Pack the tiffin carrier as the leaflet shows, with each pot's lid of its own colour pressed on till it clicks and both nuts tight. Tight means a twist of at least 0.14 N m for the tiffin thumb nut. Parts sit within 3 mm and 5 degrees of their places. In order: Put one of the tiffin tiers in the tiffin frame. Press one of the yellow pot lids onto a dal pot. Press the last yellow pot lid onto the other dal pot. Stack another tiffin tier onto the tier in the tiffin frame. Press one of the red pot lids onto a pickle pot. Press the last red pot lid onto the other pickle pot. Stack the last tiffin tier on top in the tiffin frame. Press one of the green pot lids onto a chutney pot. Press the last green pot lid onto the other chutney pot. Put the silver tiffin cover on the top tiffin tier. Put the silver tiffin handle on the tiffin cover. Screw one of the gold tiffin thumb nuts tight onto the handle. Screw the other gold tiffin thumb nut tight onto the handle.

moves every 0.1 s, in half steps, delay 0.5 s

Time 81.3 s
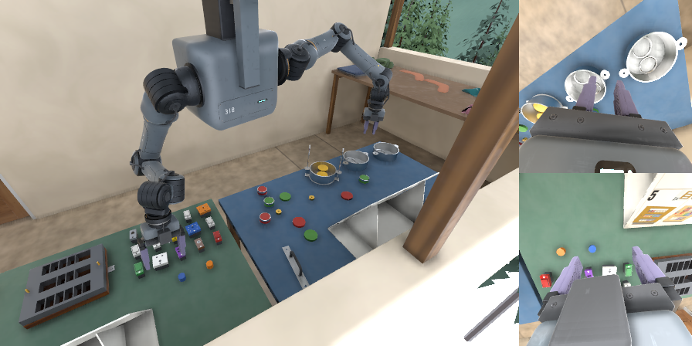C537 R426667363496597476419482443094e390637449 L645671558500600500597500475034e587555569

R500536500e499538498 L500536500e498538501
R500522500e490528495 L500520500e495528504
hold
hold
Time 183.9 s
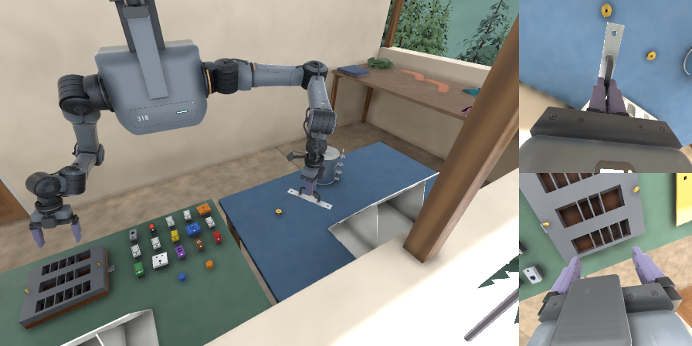C537 R327675387489597478407482468094e317645480 L548665441500600500552500585009e551576511

L533464593501486502500e456438565
L536464593500492500500e451426556
L537464592e449420544
L537468592502500499500e450434538
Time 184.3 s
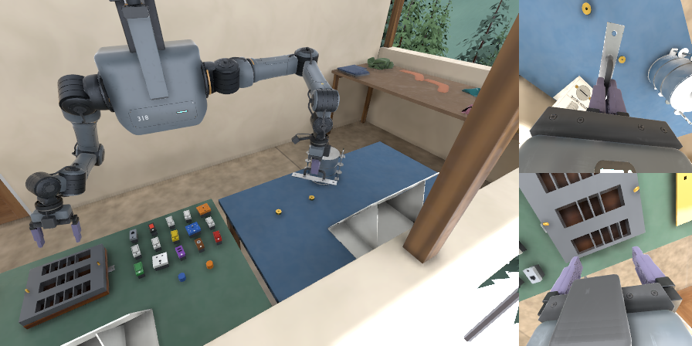C537 R327675387489597478407482468094e317645480 L555657462500600499532501595009e544568531

L539478594
L538488596
L540498598
L541506597
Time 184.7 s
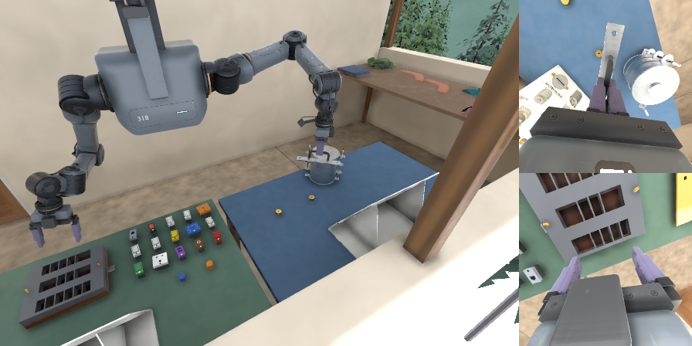C537 R327675387489597478407482468094e317645480 L562650480500600500524501597009e536557542

L541512594
L538516586
L528514566
L517508541
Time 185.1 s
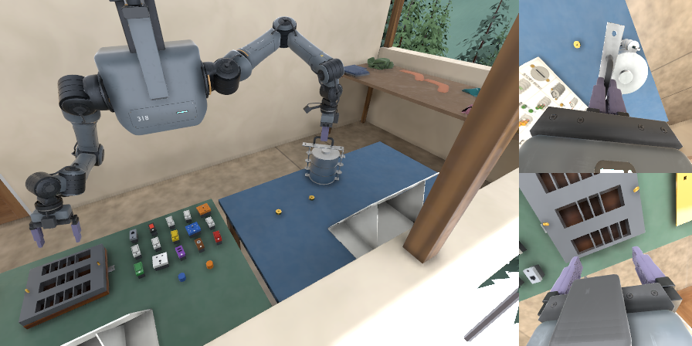C537 R327675387489597478407482468094e316645480 L570645502500600500525500597009e526546550

L509504519
hold
L500500500
hold
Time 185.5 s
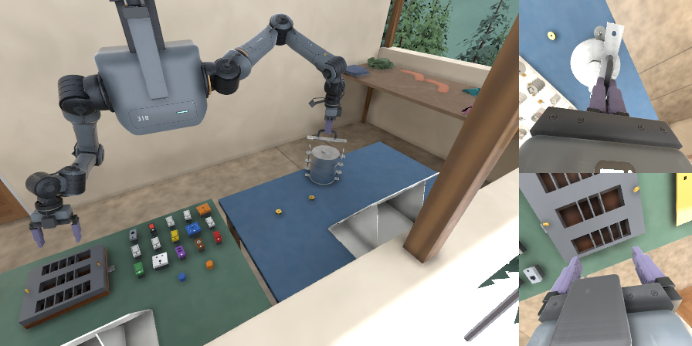C537 R327675388489597478407482468094e317645480 L579648521500600500525500597009e522543553

L500500497
L498500489
L493502474
L489506457
L488510447
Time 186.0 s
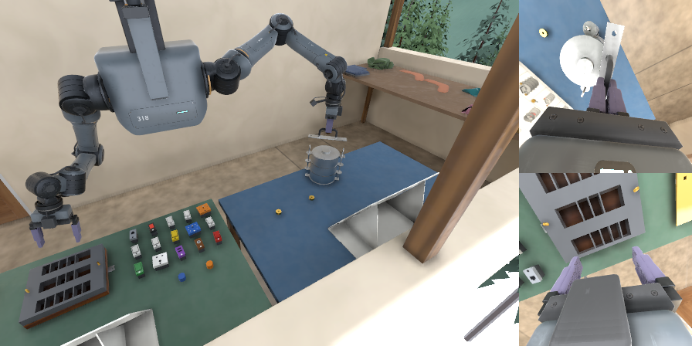C537 R327675387489597478407482468094e316645480 L580649525500600500525500597009e522544553

L490514458500502500500
L495518476
L496518490
L497514497
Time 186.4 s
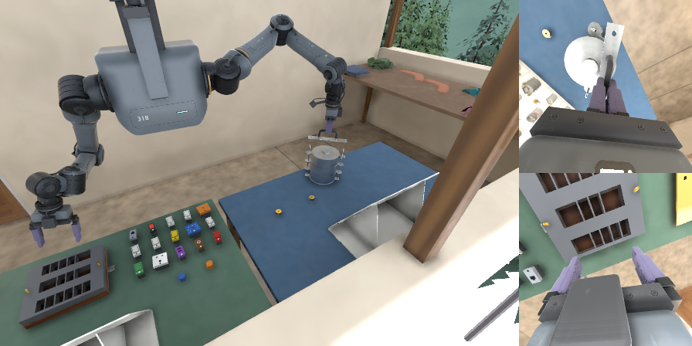C537 R327675388489597478407482468094e316645480 L579650520500600500525500597009e523544552

L500510500
L502510499
hold
hold
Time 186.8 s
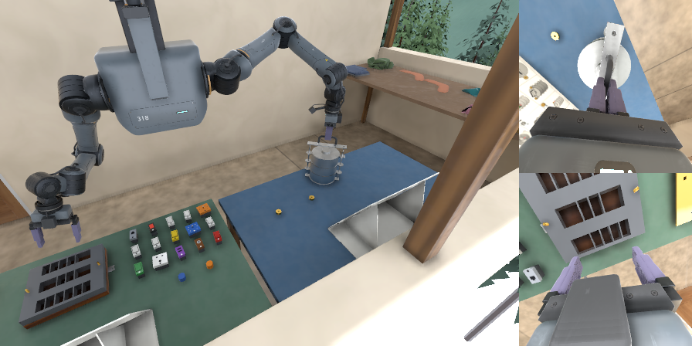C537 R327675387489597478407482468094e316645480 L578654513500600500526500597009e526547551

hold
L500504503
L500508503
L500510500
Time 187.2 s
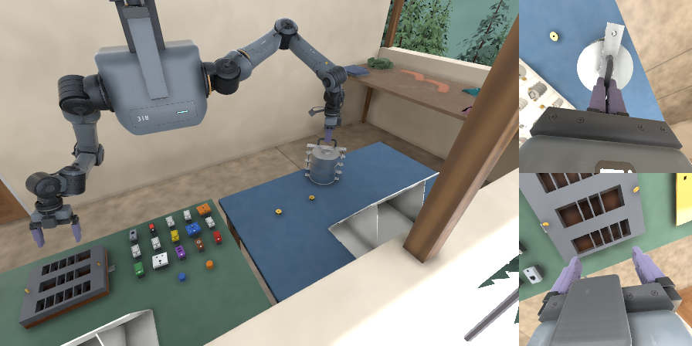C537 R327675387489597478407482468094e316645480 L578656513500600500526500597009e526547550

L500510500
L500510500
L500508500
hold
hold
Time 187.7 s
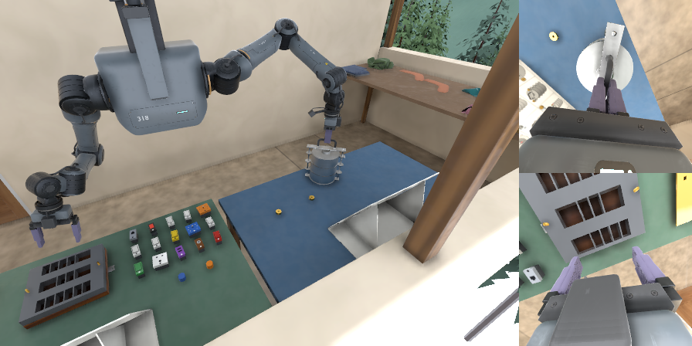C537 R327675387489597478407482468094e316645480 L577657513500600500525500597009e527548550

L500500500499500498517
hold
hold
hold
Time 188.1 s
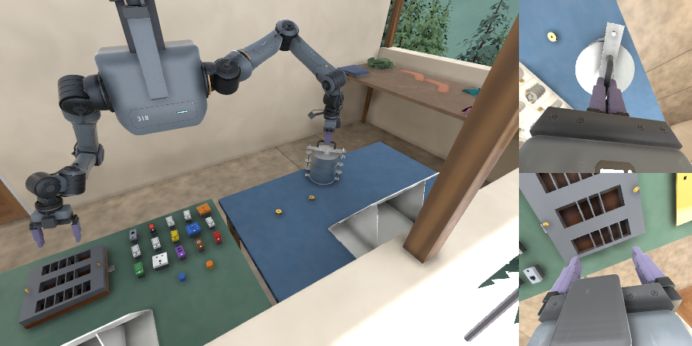C537 R327675387489597478407482468094e316645480 L577659513500600500526500597009e527549550

hold
hold
L500480500
L499460498e487490509
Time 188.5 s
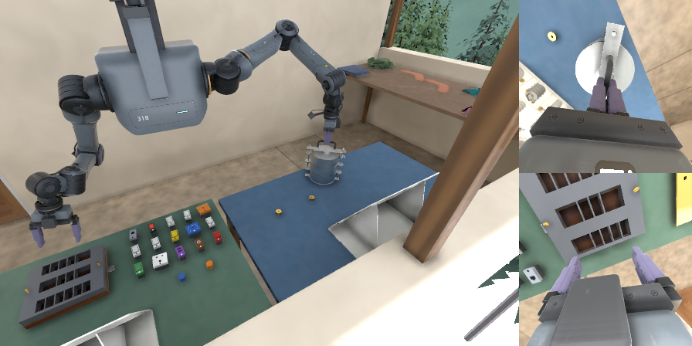C537 R327675387489597478407482468094e316645480 L577659513500600500526500597014e527548550

L493458492e487492509
L482464479500504503500
L461478455500508503500
L444496432500510500519
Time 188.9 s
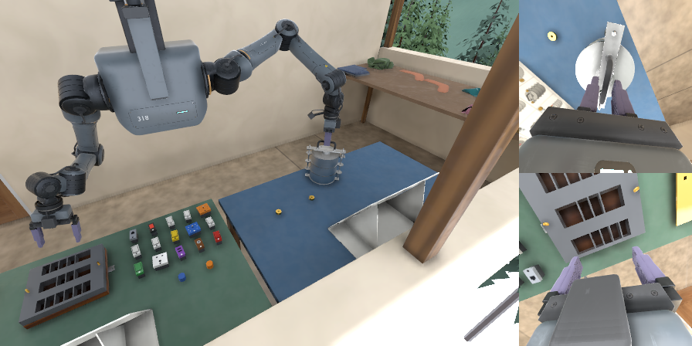C537 R327675387489597478407482468094e316645480 L577657513501600500526500597026e526548551

L435518424500512500500
L433534426500514500500
L436544429500516500500
L435550432500518500500
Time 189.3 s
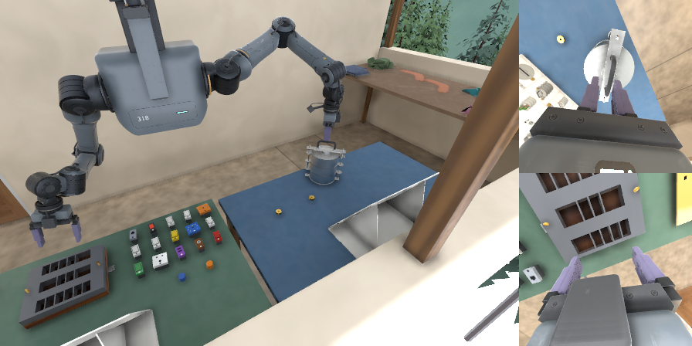C537 R327675388489597478407482468094e316645480 L574650510500600500528500596026e524546552

L435554434498518501500
L437556436498518501500
L438558437500518500500
L437558436500518500500
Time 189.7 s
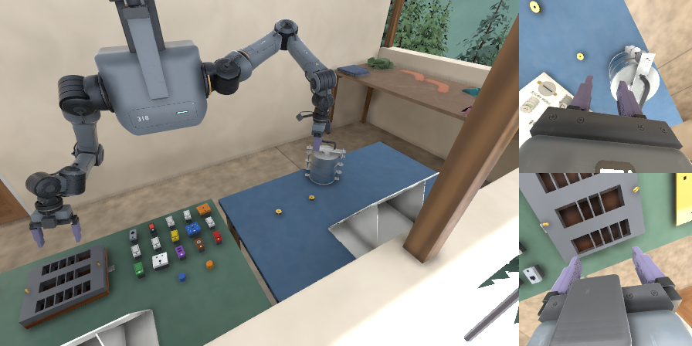C537 R327675387489597478407482468094e316645480 L558656491500600500539500592045e529549548

L438560435500518500500
L438560437500518500500
L439560439500516500500
L439560439500514500500
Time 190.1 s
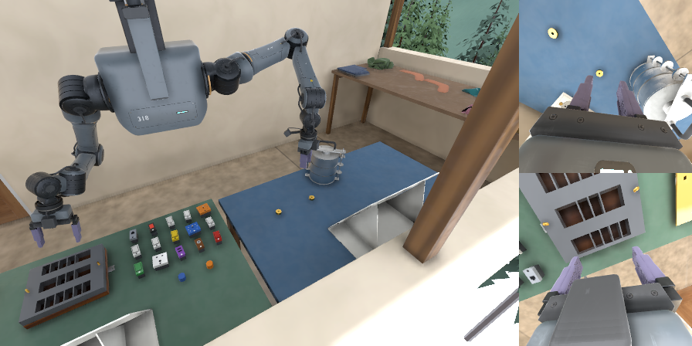C537 R327675388489597478407482468094e316645480 L544669477500600500551500586045e539558538

L441560440500514500500
L446556444500512500500
L458542457500508500500
L474526473e501528462
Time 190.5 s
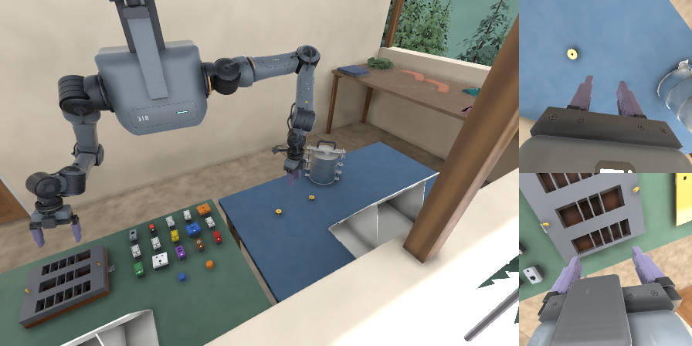C537 R327675387489597478407482468094e316645480 L532681464500600500561500579045e547568526

L490512488497502500500e500506482
hold
L501500502500500500500
hold
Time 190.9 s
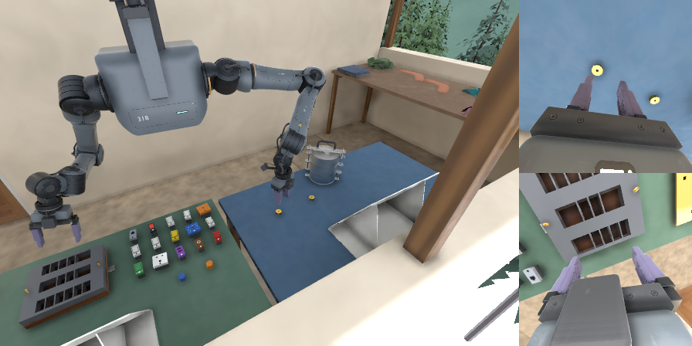C537 R327675387489597478407482468094e316645480 L519694452500600500569500573045e551585508

L500502500
L500512503
L500528503
L498544501
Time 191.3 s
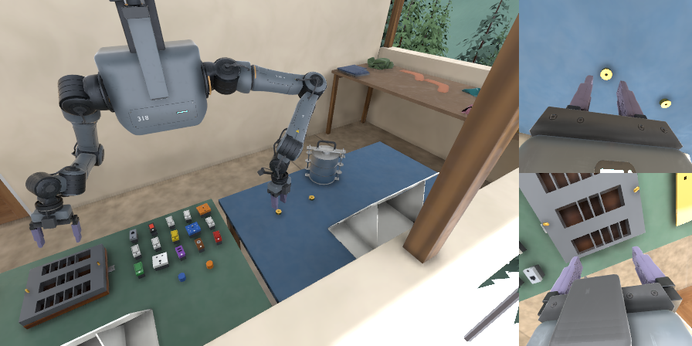C537 R327676388489597478407482468094e316645480 L517696449500600499570500572045e551588503

L498552501
L500542500
L500526500
L501512502
hold
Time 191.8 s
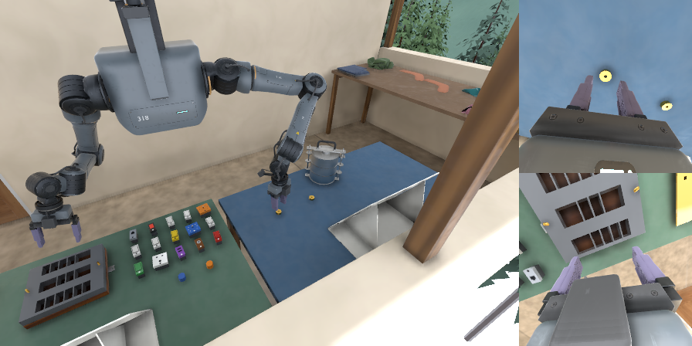C537 R327675388489597478407482468094e316645480 L517699450500600500569500572045e551590503

hold
L500498500500500500460
L500500500500500500460
L499500498500500500460
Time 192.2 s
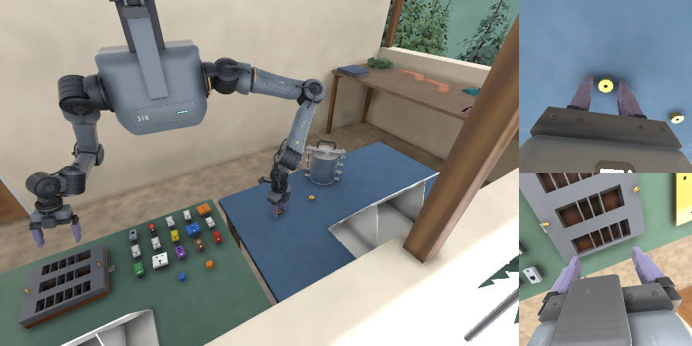C537 R327675387489597478407482468094e316645480 L517709450500600500570500572045e550594500

hold
hold
L500500500500500500464
hold
hold
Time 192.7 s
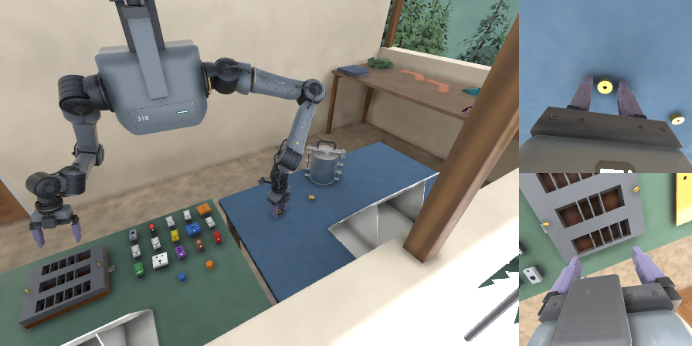C537 R327675387489597478407482468094e316645480 L517709450500600500570500572045e550594500

hold
hold
hold
hold
